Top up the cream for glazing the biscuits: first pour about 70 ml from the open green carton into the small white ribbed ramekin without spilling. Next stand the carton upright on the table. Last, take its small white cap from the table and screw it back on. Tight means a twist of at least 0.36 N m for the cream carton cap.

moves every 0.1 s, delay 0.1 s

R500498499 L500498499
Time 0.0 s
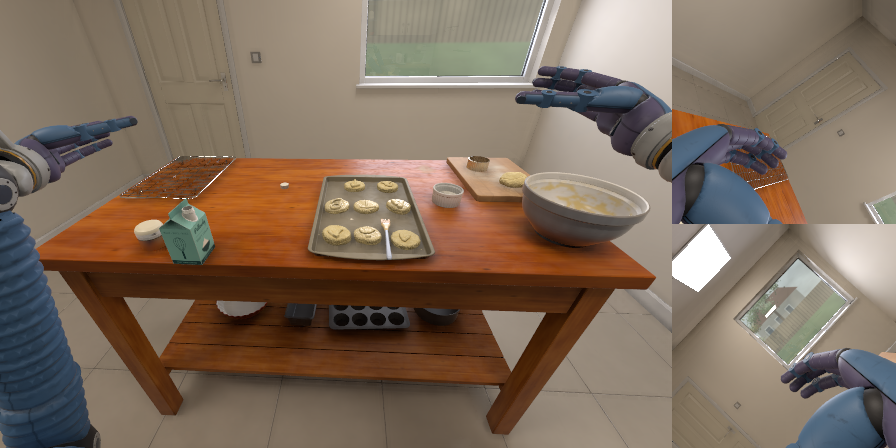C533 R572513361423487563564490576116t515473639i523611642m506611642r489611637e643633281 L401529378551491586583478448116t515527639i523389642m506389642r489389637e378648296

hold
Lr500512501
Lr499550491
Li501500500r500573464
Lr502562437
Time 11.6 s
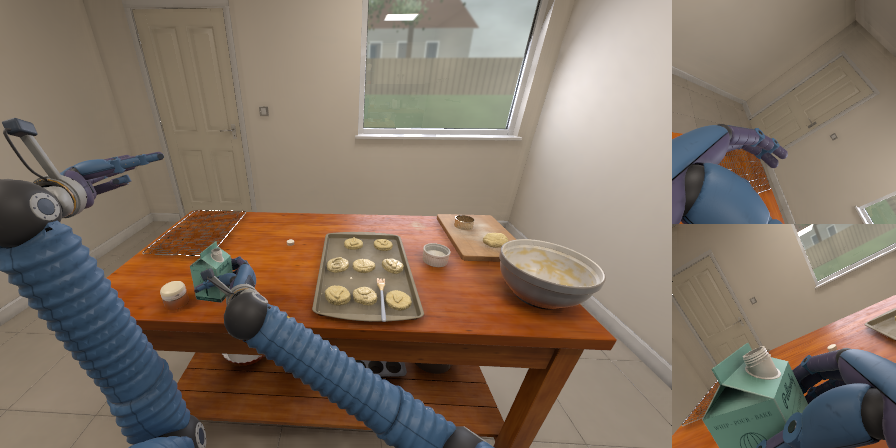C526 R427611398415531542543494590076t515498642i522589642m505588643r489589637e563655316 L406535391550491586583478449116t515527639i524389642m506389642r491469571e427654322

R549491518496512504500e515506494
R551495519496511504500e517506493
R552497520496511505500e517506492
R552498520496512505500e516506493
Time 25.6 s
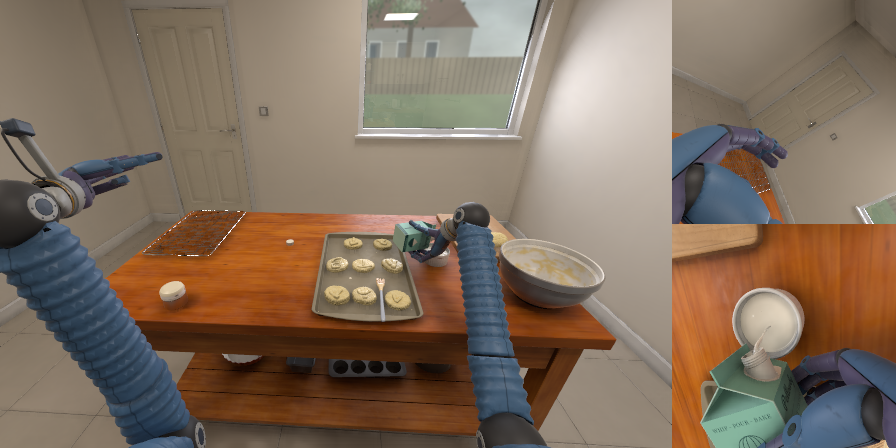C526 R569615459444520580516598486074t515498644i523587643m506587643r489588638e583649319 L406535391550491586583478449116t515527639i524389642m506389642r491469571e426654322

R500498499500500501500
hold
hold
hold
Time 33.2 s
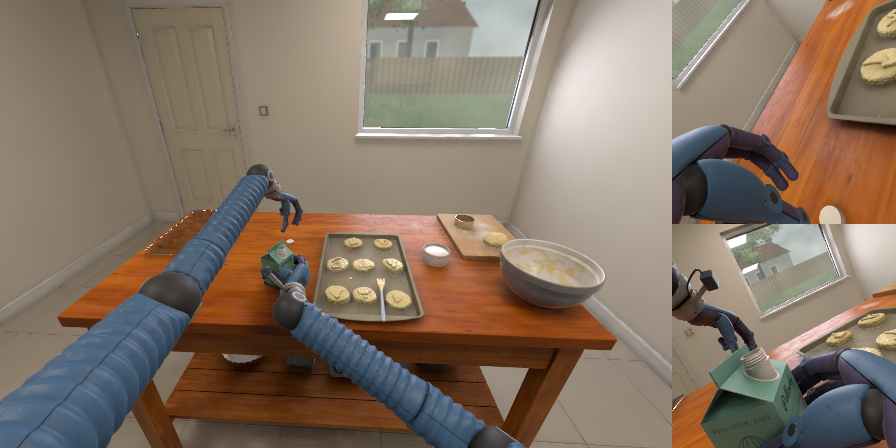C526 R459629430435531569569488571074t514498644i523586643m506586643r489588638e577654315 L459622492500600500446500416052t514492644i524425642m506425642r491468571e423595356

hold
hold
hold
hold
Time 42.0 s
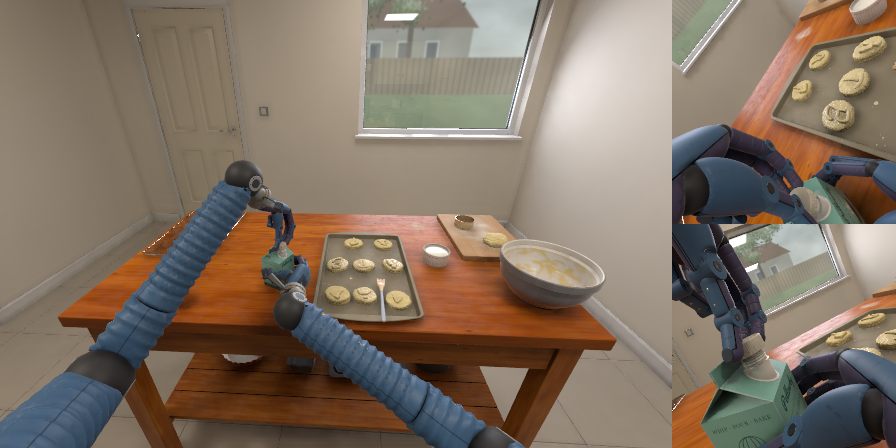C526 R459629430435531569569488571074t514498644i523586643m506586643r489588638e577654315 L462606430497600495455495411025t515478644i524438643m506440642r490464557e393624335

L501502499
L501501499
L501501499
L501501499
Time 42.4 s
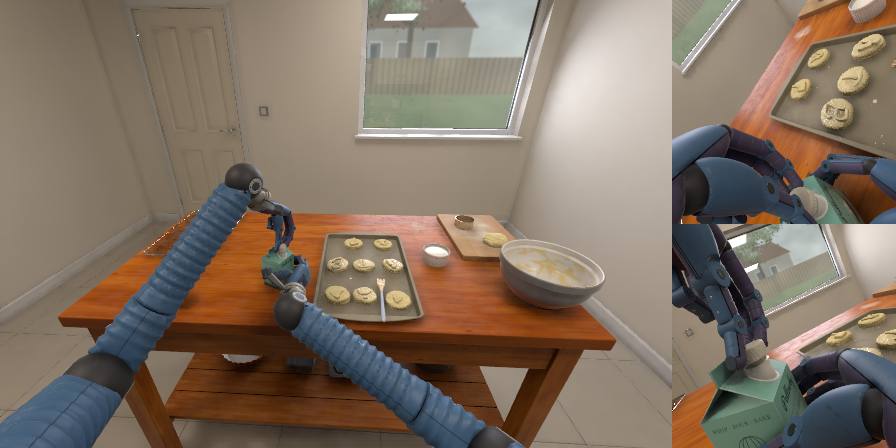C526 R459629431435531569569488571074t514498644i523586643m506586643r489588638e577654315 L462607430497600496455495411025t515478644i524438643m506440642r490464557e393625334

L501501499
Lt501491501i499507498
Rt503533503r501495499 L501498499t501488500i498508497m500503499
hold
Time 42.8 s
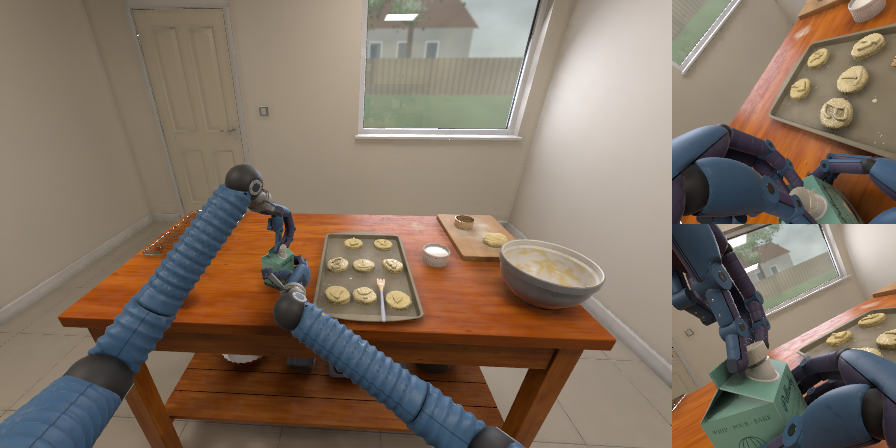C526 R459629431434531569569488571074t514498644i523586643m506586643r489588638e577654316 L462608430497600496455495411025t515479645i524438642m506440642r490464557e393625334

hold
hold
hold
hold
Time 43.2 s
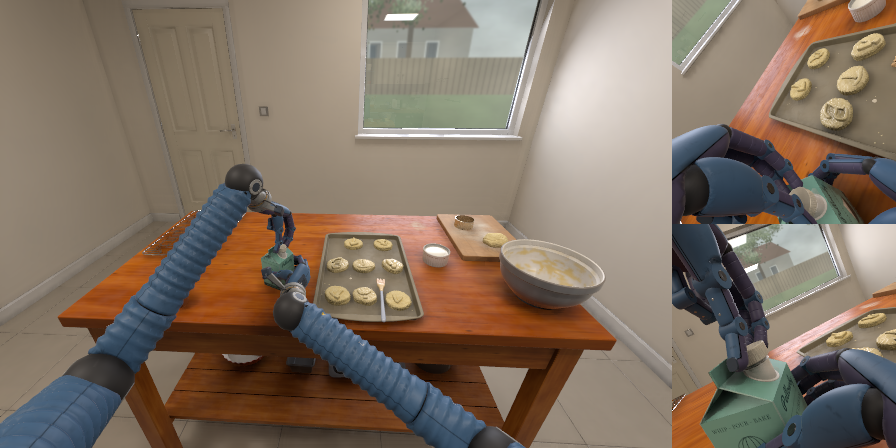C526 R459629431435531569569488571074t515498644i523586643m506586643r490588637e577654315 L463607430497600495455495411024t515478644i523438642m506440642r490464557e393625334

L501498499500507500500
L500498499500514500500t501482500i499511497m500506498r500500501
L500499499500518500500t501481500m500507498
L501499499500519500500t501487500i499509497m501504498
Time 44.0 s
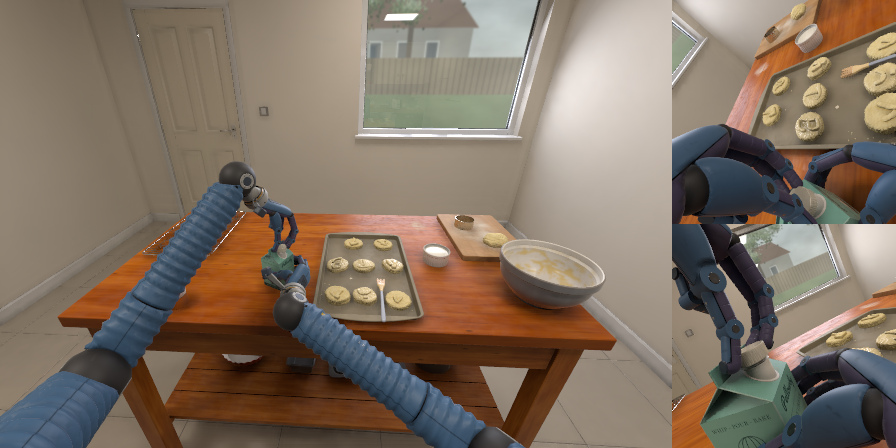C526 R459629430435531569569488571074t515498644i523586643m506586643r490588637e577654315 L462607430497600498425496434024t515478644i523438642m506440642r490464558e392623335

L501499497503490497500t500501500i500499500m500499500
L501499498501477499500
L501498498500470500500i500499500m500499499
L502498499500471500500t501496500i500503499m500503499r501504512
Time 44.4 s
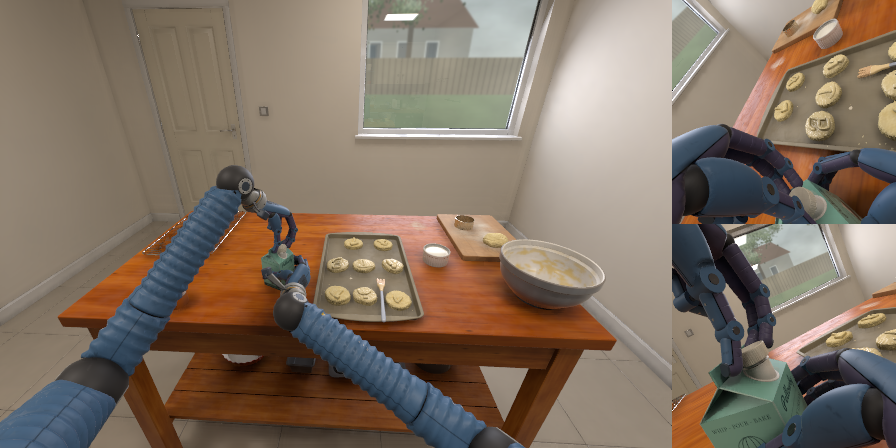C526 R460629430435531569569488571074t515498644i523586643m506586643r490588637e577654315 L463607430500600500438500421028t514480644i524436643m506438643r490464558e391626332

L502498499501481500500t501486500i499508497m500508497r501504510
Lt502474499i498513495m500513495r500502505
L501499499500510501500t502472499i498513496m500513495r500499496
L501499499500524501500t502481500i498509498m500509497r500499496
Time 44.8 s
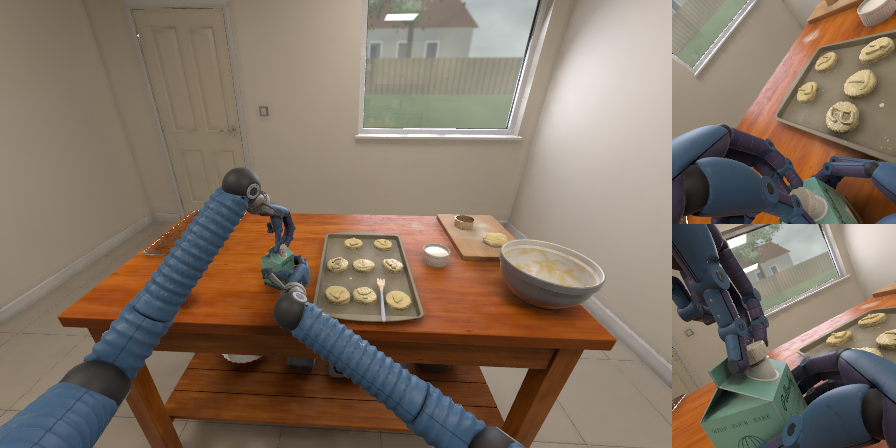C526 R459629431434531569569488571074t515498644i523586643m506586643r490588637e577654315 L463607430500600500456500410024t514477644i524438642m506440642r491468566e392627332

L501499499500530500500t503481500i498510497m500509496r500499497
L501499499500529499500t502486500i498508497m500507497r500500498
L501499499500519499500t500495500i500503499m500503499r500501500
L501499499500507500500t499500500i501500500m500499500r500500502
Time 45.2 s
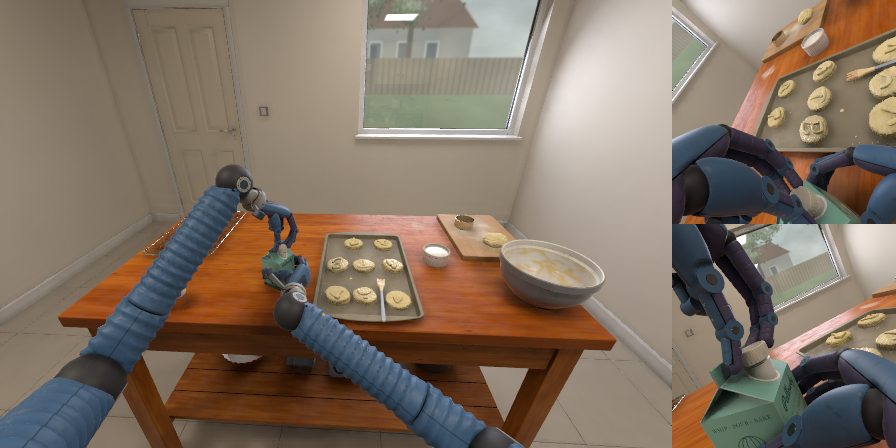C526 R460629430435531569569488571074t515498644i523586643m506586643r490588637e577654315 L463607430500600500425500434024t515477645i524437642m506440642r491467562e390625333

L501499498500490500500t499500500i500499500r500500502
L501498498500476500500t499500500i500499500m500499500
L501498498500470500500i500499500m500499500
L501498499500472500500t502501500i499503500m500501500r500502506
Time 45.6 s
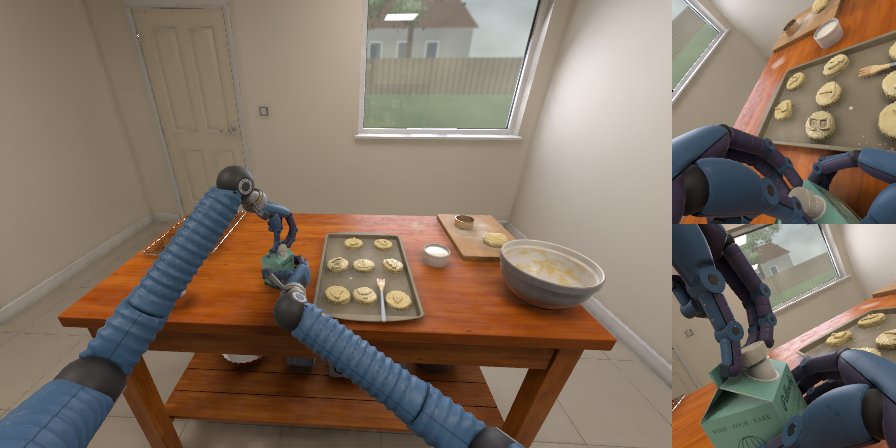C526 R460629430435531569569488571074t515498644i523586643m506586643r490588637e577654315 L463607430500600500439500421028t513479645i524436642m506437642r491467564e390625332

L502499499500481500500i499506500
Lt502489500i499506498m500506497r500501504
L501498499501510501500t501474499i498509496m500510495r500499497
Rt501532503m500484496r500495500 L500498499501524501500t502465498i498512495m499513494r500500496
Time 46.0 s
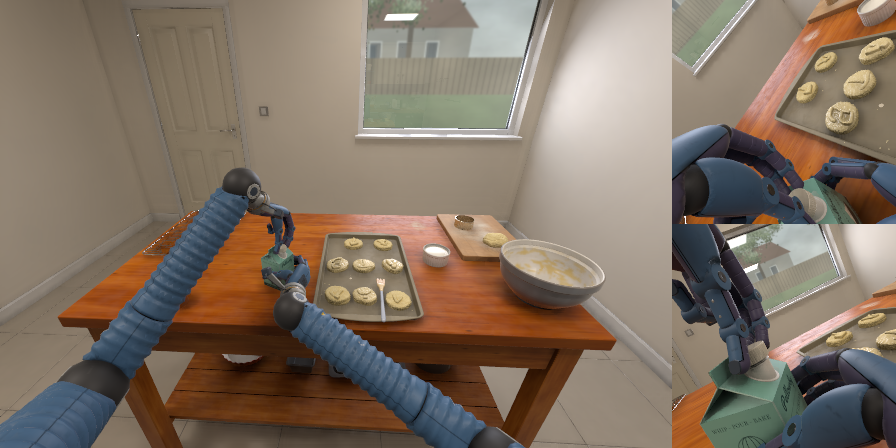C526 R459629430434531569569488571074t515498644i523586643m506586643r490588637e577654315 L463608430500600500456500410026t514479644i524438642m506439642r491469570e391627332

L500498499500530500500t501469498r500500496e500496502
L501499499500529500500t501478499i499510497m500510496r500500498
L501499499500519500500t501494500i499504499m501504499r500499501
L501499499t501502500i499500500m501500500r500500502
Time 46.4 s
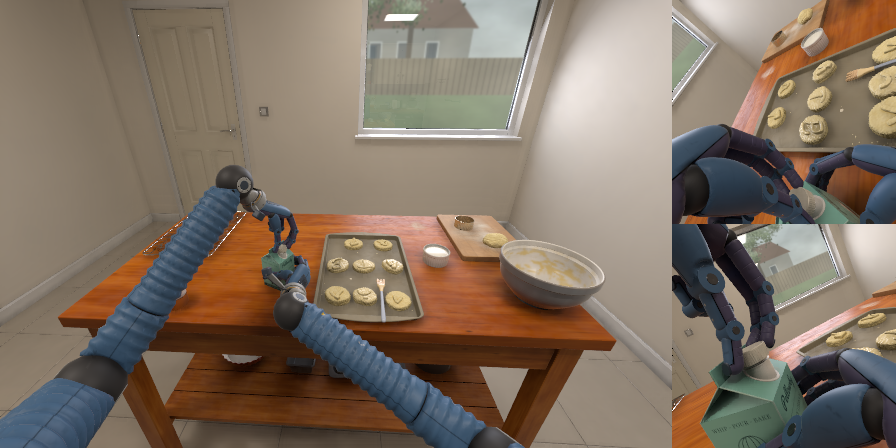C526 R460629431435531569569488571073t515498644i523586643m506586643r489588638e577654315 L463608430499600501425500434023t513476645i525438642m506438642r491468565e390625333

L501499499500490500500i499499500r500500502
L501498499500476500500t500501500i500499500m500499500
L501498499500470500500i500499500
L502498499500472500500t501496500i500503499m500503499r500500503
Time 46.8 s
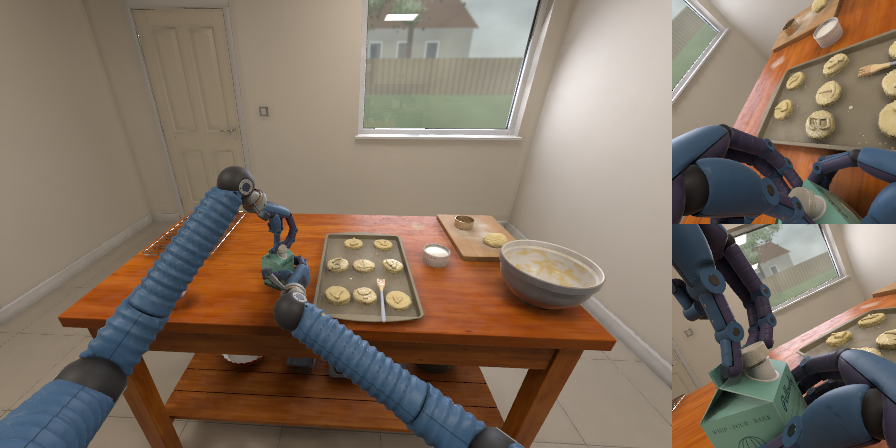C526 R460629430435531569569488571073t515498644i523586643m506586643r489588638e577654315 L463608430500600500439500421028t514480645i524436642m506437642r491468567e390625332

L502498498500481500500t502482500i498510497m500509497r500500501
L502498498501493500500t503468498i498515495m499514494r500499497
L501499499501510500500t503467498i498515495m499513494
L501499499500524500500t503477499i498511496m500509496r500499496
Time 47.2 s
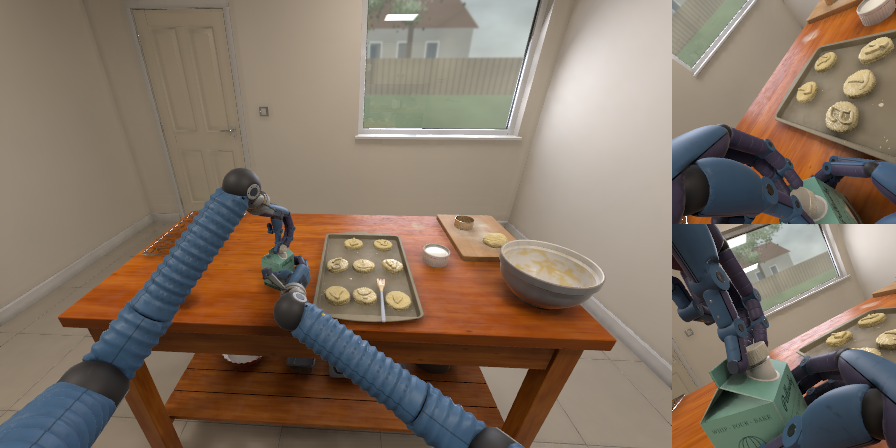C526 R460629431434531569569488571073t515498644i523586643m506586643r489588638e577654315 L463608430500600500456500410023t513477645i524438642m506440642r491468566e391627332

L501499499500530500500t504477499m500509496r500499497
L501499499500529500500t503483500i498509497m500507497
L501499499500519500500t501494500i500503499m500503499r500500501
Lt499500500i501500500m500499500r500501502
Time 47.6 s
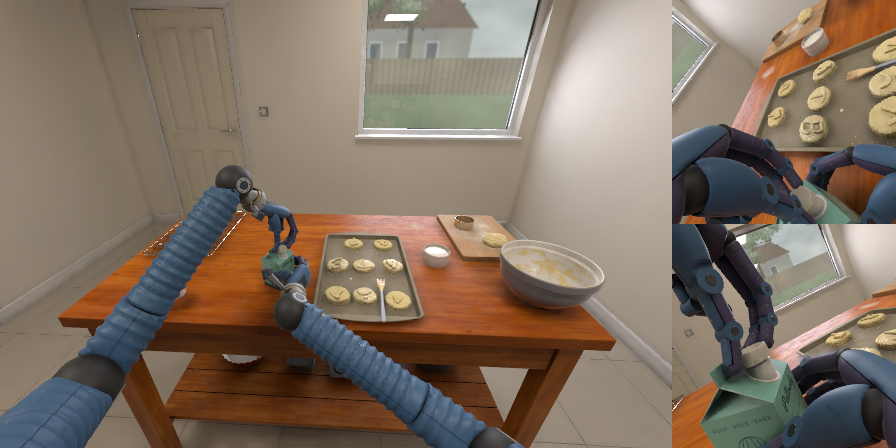C526 R460629431435531569570488571073t514498644i523586643m506586643r489588638e577654315 L463608430500600500425500434023t514476645i524437642m506440642r491466563e390624333

L502499499500490500500t498500500
L502499499500477500500t498500500i500499500m500499500
L501498499500478500500t499500500m500499500
L501498499500485500500t500501500i500496500m500497500
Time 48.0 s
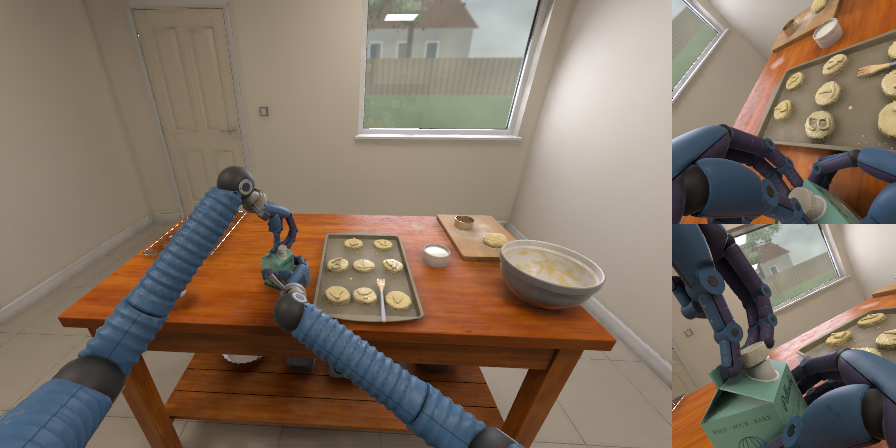C526 R460629430435531569569488571073t514498644i523586643m506586643r489588638e577654315 L463608430500600500437500422027t512479645i525436642m506438642r491467565e390625332

L502498499500489500500t500502500i500497500
L502498498501490500500i500498500
L501498498501491500500i500501500
L500499499500491500500t503502500i499502500m501501500r500501506
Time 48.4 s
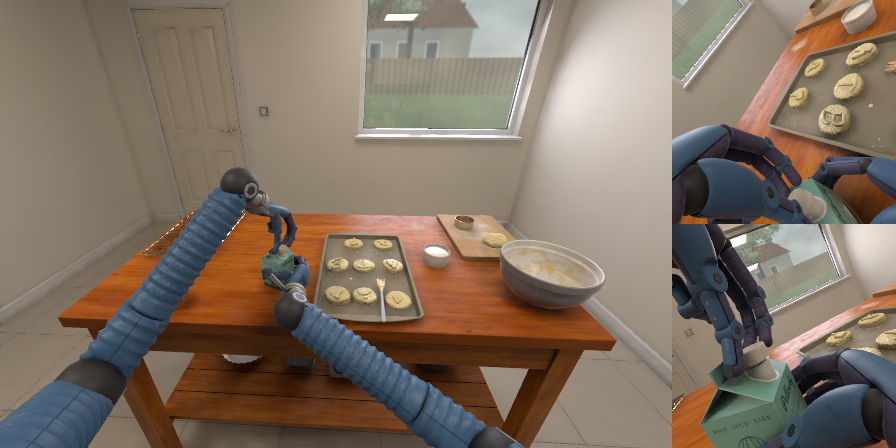C526 R460629431435531569569488571073t514498644i523586643m506586643r489588638e577654315 L463608430500600500451500413032t512481645i525433642m506435642r491467565e390626332

L501498499500494500500i499506500m501504500
L501498499500497501500
Lt501501500i500505500m500505501
L501498499500499500500t501497500i500501499m499501499
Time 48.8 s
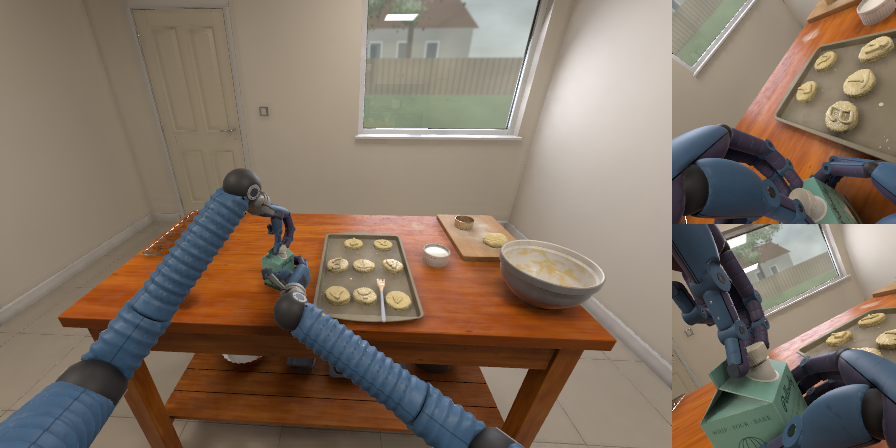C526 R459629430435531569569488571073t514498644i523586643m506586643r490588638e577654315 L463608430500600500458500409030t514483645i524438643m507438642r491468571e391626332

Lt501483500i499507497m499506497r500500497
L501498498500501500500t502469499i498512495m499511494r500500496
L501498499500512500500t502464497i497516494m500514493
L501498499501524500500t502468498r500499496
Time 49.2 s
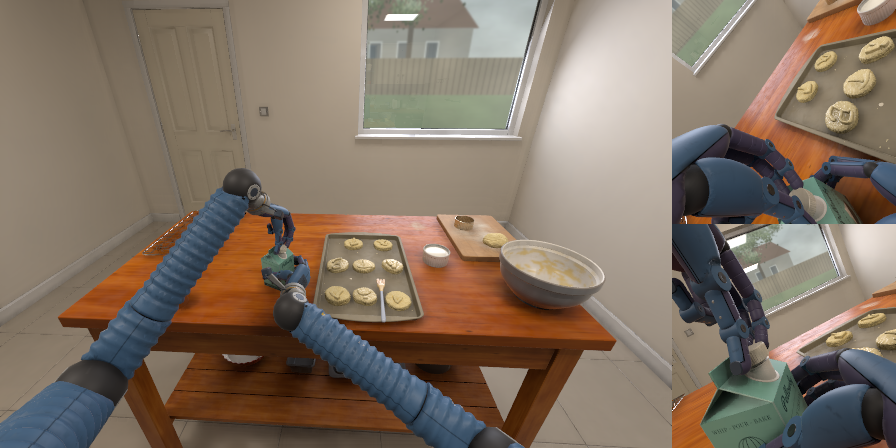C526 R459629431435531569569488571073t514498644i523586643m506586643r489588638e577654315 L463608430500600500456500410024t514478645i524439642m506440641r491468567e391626332

L501498499501530500500t502468497i497517494m500516494r500499496
Rt503532503r499495499 L501498499500529500500t502477499i498513496m500512496r500500498
L501498499500519500500t501493500i499505499m500504499r500501501
Lt500501500i500499500m500500499r500501503
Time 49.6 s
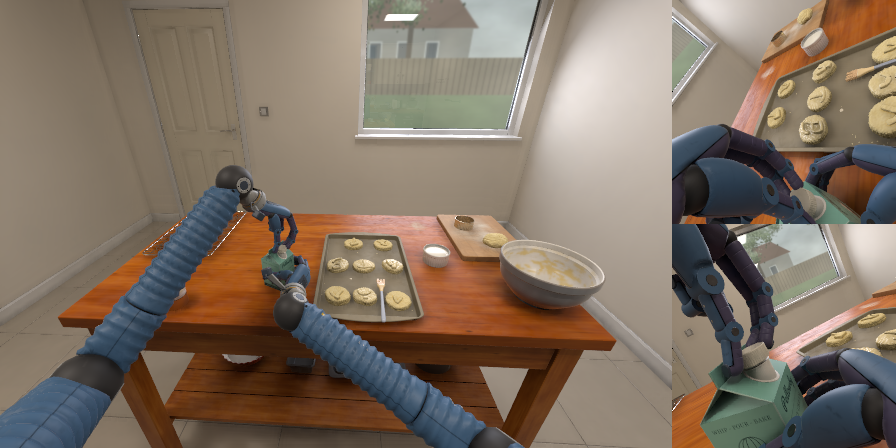C526 R460629431435531569569488571073t515498644i523586643m506586643r489588638e577654315 L463608430500600500425500434023t514477645i524439642m506440642r491468564e389624333

L501499499500490500500t500501500m500499499
L501498499500476500500i500499499m500499499e504509497
L501498498500470500500t500501500i500499499
L502498498500471500500t501497500i499503500m500502500r500500504
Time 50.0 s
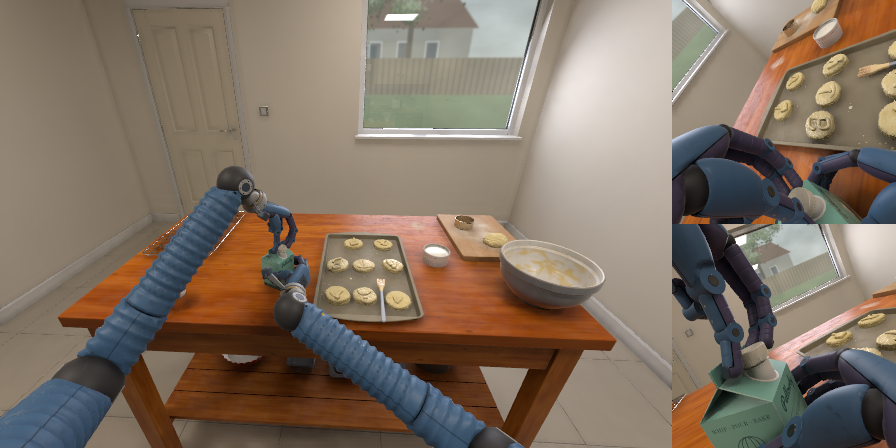C526 R460629431435531569569488571073t515498644i523586643m506586643r489588637e577654315 L463608430500600500438500421028t514480645i524437642m506437642r491469566e389625332

L501498499500481500500t502482500i499509498m500508497r500499501
Lt503468498i498515495m499514494r500499497
L500499499500510500500t503464496i498516494m499515493r500500496
L501499499500524501500i497517494m499516493r500499496
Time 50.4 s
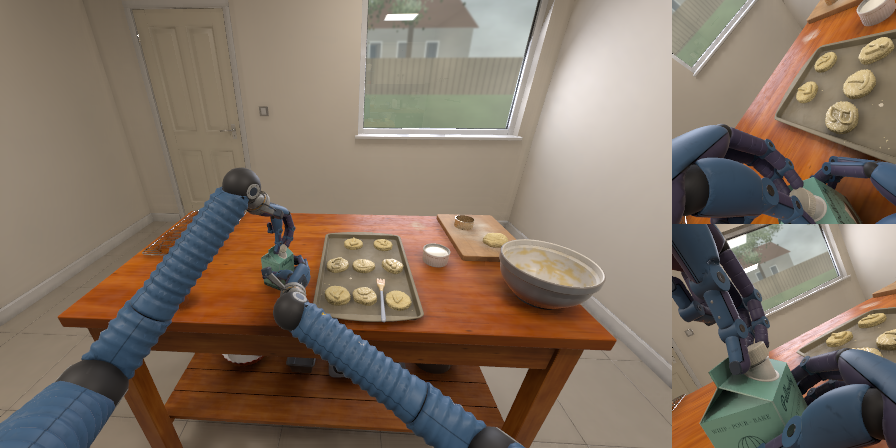C526 R459629431434531569569488571073t515498644i523586643m506586643r489587637e577654315 L463608430500600500456500410023t513477645i524439642m506439641r491468566e391626332

L501499499501530500500t504468497m500515494r500499497
Rt501531502r501495500 L501499499500529500500t504471498i497516495m500514494r500499497
L501499499500518500500t504474499i497514495m500513495r500499497
L502499499500507500500t503477499i498514495m500512495r500499497
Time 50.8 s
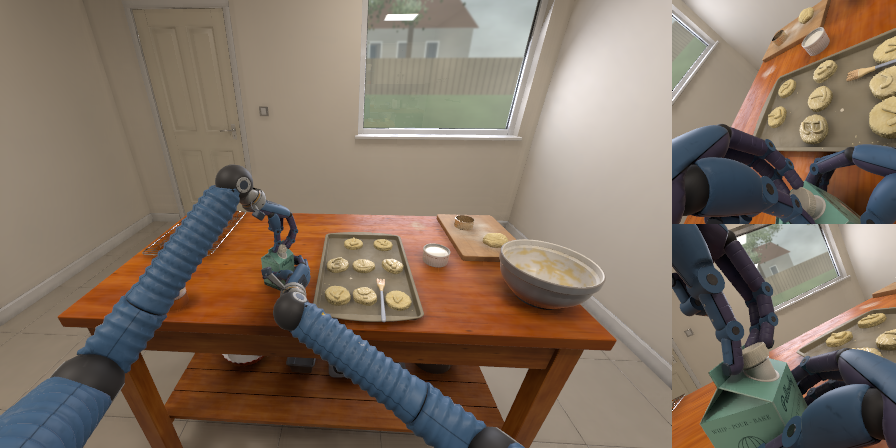C526 R460629431435531569569488571074t515498644i523586643m506586643r489588638e577654315 L463607430500600500425500433022t513476645i524438642m505439642r491467562e389624333

Lt503479499i498513496m500511496r500499497
L501499499500501500500r500499497
L501499499t502477499r500498498
Lt502477499
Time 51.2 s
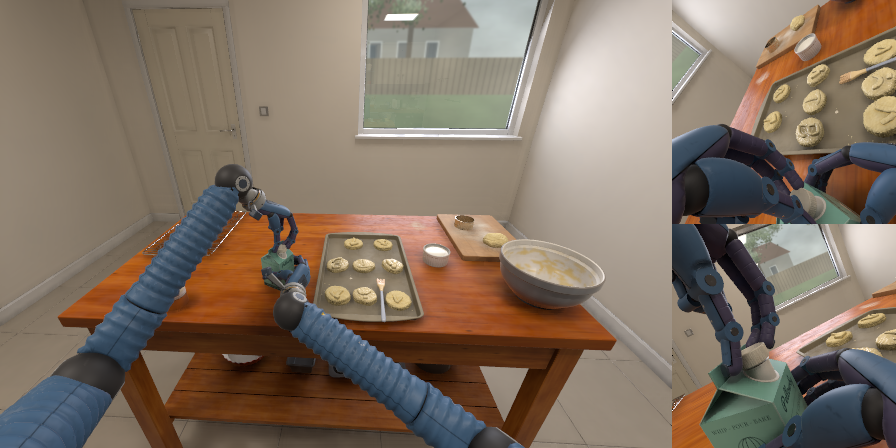C526 R460629430435531569569488571074t514497643i523586643m506586643r489587638e577654315 L463608430500600500423500436023t514477645i524439642m505440642r491465558e389623333

L501499499500501500500t501489500i499506498m500505498r500500501
L501499499500502500500t500501500i500501500m500501500r500501501
L501499499500495500500i500499500m500499500
L501499499500482500500
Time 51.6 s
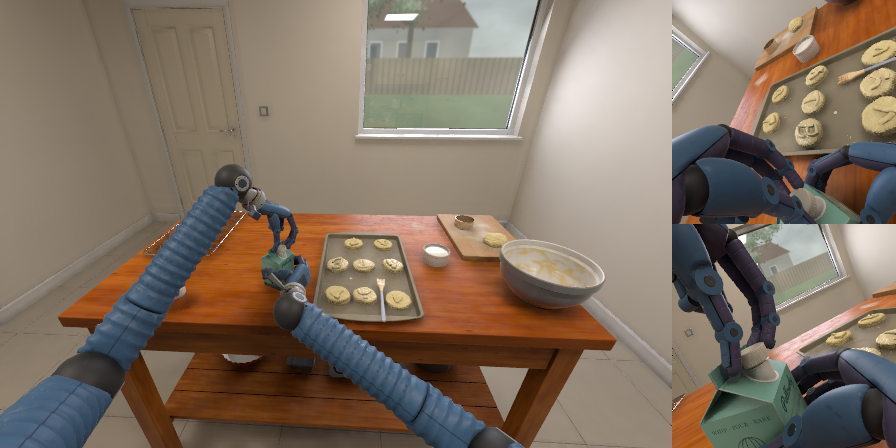C526 R459629430435531569569488571074t514497643i523586643m506586643r489587638e577654315 L463608430500600500423500436025t514479645i524438643m505440642r491465559e389623333

L501499498500473500500t500499500i500499500m500499500
L502498498500470500500t501500500i500499500m500499500
L502498499500476500500t502490500i498507498m501505498r500503510
L501498499501486501500t503476499i497513495m500511495r500503507
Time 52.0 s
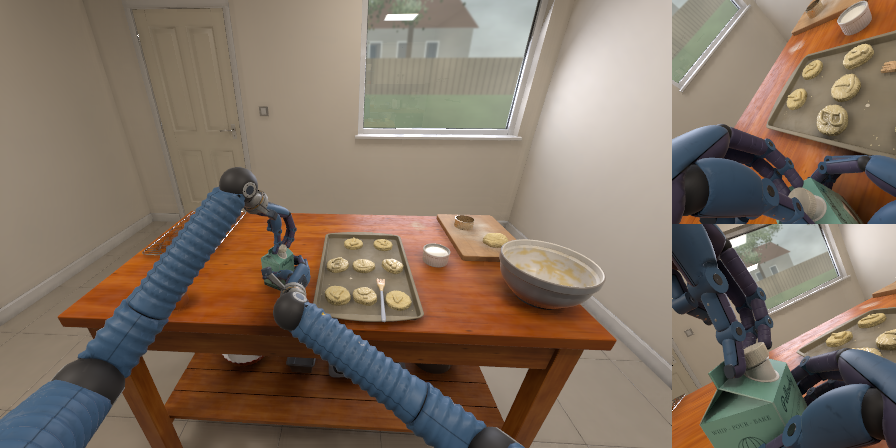C526 R460629431435531569569488571074t515497643i523586643m506586643r489587638e577654315 L463608430501600500452500413028t513480645i525437643m505438642r491465559e389625332

L501498499501501501500t503463497i497518494m500516493r500501502
L501498499500518500500t503466497i498516494m500514494
L501499499500528500500t503469498r500499497
L500499499500531500500t504473498i497515495r500499497
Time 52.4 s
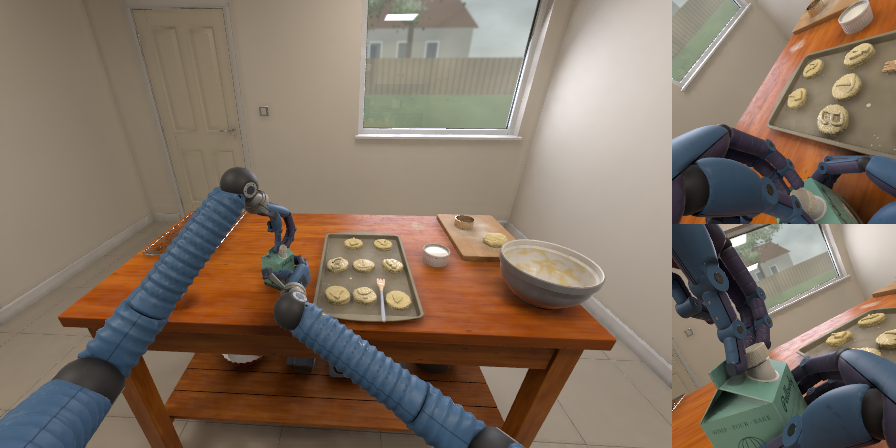C526 R459629431435531569569488571074t514497643i523586643m506586643r489588638e577654315 L463608430500600500444500417023t513477645i525439642m506439642r491467563e389625332

L501499499500525500500t502486500i498507498m499507498r500500499
L502499499500514500500t500499500i499500500m499500500r500501501
L502499499500498500500t499500500i500499500m500499500r500501502
L501499499500482500500t499500500
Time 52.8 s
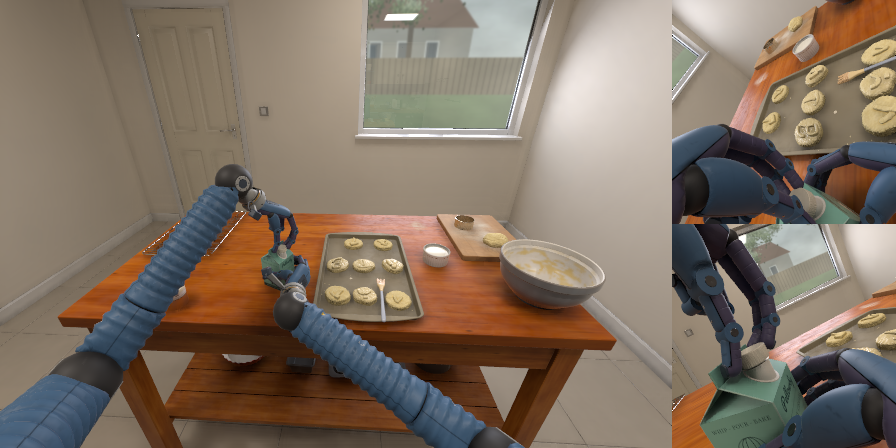C526 R460629430435531569569488571074t514497643i523586643m506586643r489588638e577654315 L463608430500600500423500436025t514478645i524438643m506439642r491467562e389623333

L501498499500472500500t499500500i500499500m500499500
L501498499500470500500m500499500
L501498499501476500500t503490500i499507498m500505498r500501506
L502498498501486500500t504477500i498513496m500511496r500500503
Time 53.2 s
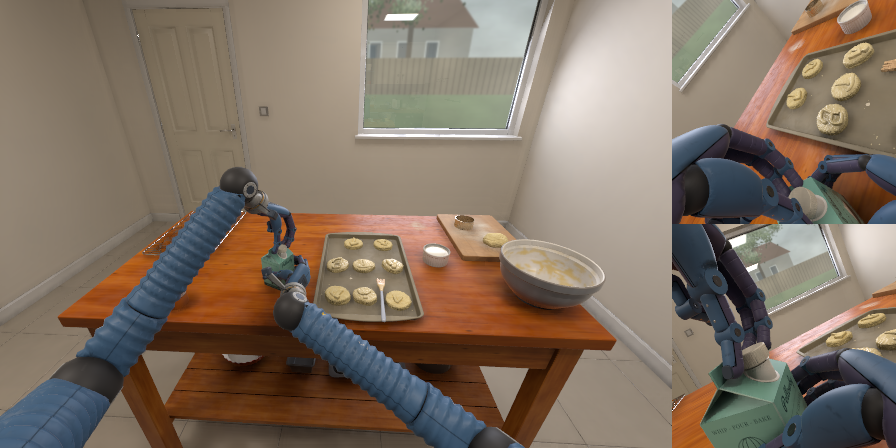C526 R460629430435531569569488571074t514497643i523586643m506586643r489588638e577654315 L463608430500600500451500413028t512480645i524436643m506437642r491468563e389625332

L502498498500502500500t505464497i497517494m499515493r500499499
L502498499500518500500t504467498m499512495r500499496
L501499499500528500500t505471497r500499497
L501499499500530500500t505474498i498515495m500510496r500499497
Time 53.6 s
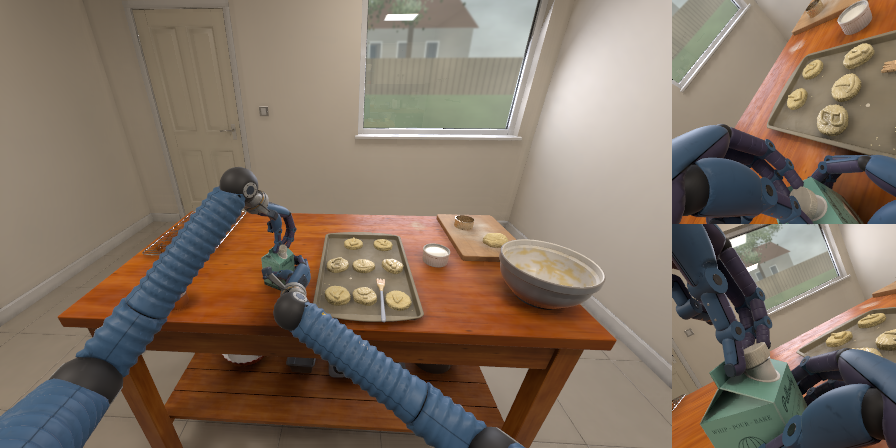C526 R460629431434531569569488571074t514497643i523586643m506586643r489588638e577654315 L463608430500600500443500418022t511476645i524438642m505440641r491467563e389625332

L501499499500524500500t503487500i499508498m500505498r500500499
L501499499500514500500t499500501i500501500m501500500r500501501
L501499499500499500500i499500500m500499500r500501502
L501499499500483500500t496500500i500500499m500499500e503508497
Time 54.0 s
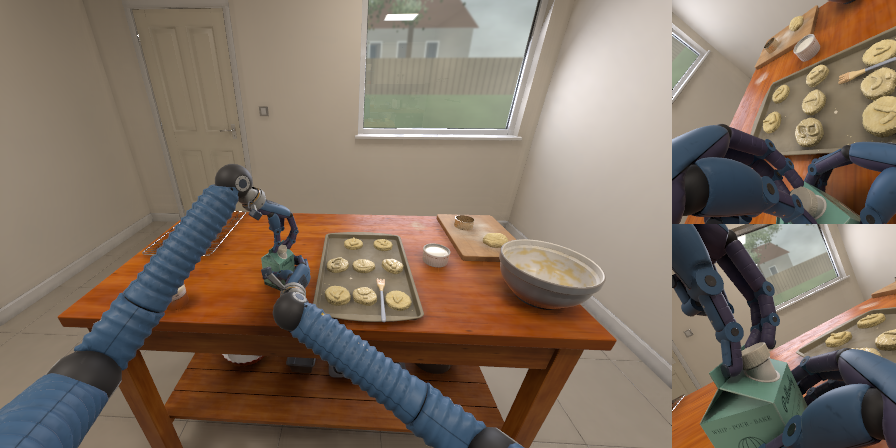C526 R460629430435531569570488571074t514497643i523586643m506586643r489588638e577654315 L463608430500600500423500436024t515478645i524437643m506440641r491467563e388622333

L501499498500473500500t497500500i500499500m500499500
L502499498501470500500t499500500i500499500m500499500
L502498499501475500500t505490500i499507498m501505498r500501506
L501498499501486500500t506476499i498514495m500511496r500500503
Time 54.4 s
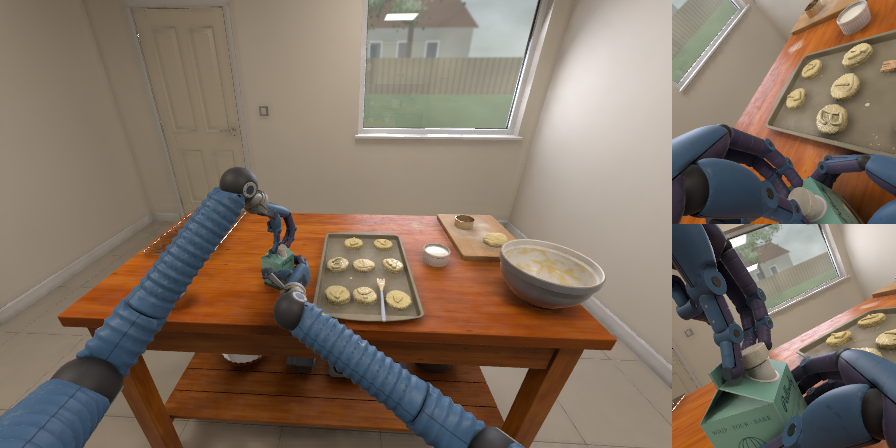C526 R460629430435531569569488571074t514497643i523586643m506586643r489588638e577654315 L463608430500600500451500413027t510479645i524436643m505438642r491467564e389625332

L501498499500502500500t506464496i497518493m500516493r500499498
L501498499500518500500t505466497i497516494m499513494r500499496
L501499499500523500500t505469497i497517494m500514494r500499497
L501499499500518500500t505473498i497516495m500512495r500499497
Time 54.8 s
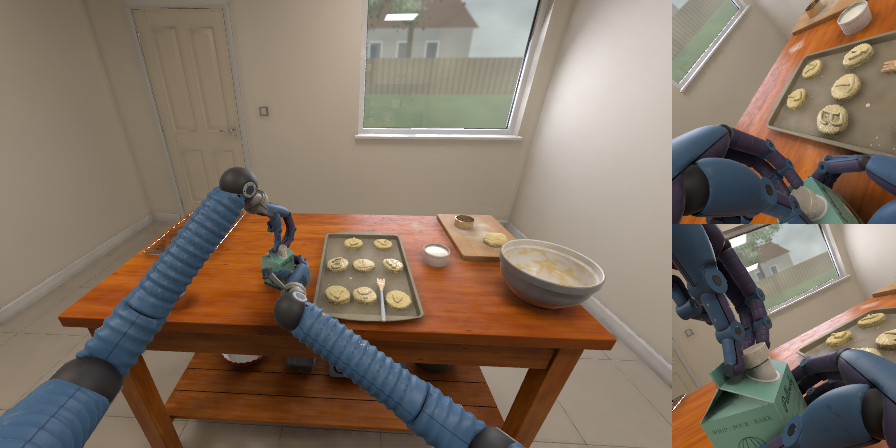C526 R460629431434531569569488571074t514497643i523586643m506586643r489588638e577654315 L462608430500600500444500417021t511476645i524438642m506441641r491467564e389625332

L502499499500512500500t505477499i498515495m500511496r500499497
L502499499500510500500t504480499i498513496m500510496r500499497
L501499499500510500500t502482500i498512496m500508497r500499497
L501499498500510500500t501483500m500507498
